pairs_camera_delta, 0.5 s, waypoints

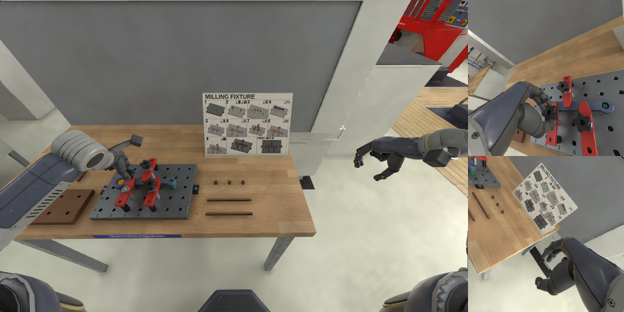R 396 40 501, -1 70 72, -44 -65 63, 41, tips 15 19 124, 24 74 125, 7 75 126, -10 40 66, -21 39 60. L -365 56 581, 0 69 72, 51 62 -60, 25, tips 15 -24 124, 24 -66 126, 6 -61 125, -10 -43 56, -22 -42 51. Base. Head 0 46. Camera 1480, 0 -70 -72

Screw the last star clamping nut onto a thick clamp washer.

R: position x=+0 y=+0 z=+0 grip=+1 thumb thumb_x=+0 thumb_y=+0 thumb_z=+0 index index_x=+0 index_y=+0 index_z=+0 middle middle_x=+0 middle_y=+0 middle_z=+0 ring ring_x=+0 ring_y=+0 ring_z=+0 little little_x=+0 little_y=+0 little_z=+0 | L: position x=-40 y=+32 z=+21 rotation rx=-0.2 ry=-0.3 rz=+0.3 grip=-14 thumb thumb_x=+1 thumb_y=-15 thumb_z=-3 index index_x=-2 index_y=+9 index_z=-3 middle middle_x=+0 middle_y=+4 middle_z=-2 ring ring_x=+0 ring_y=+0 ring_z=+0 little little_x=+1 little_y=+1 little_z=+0 | base forward=+0 left=-1 turn_left=+0.0
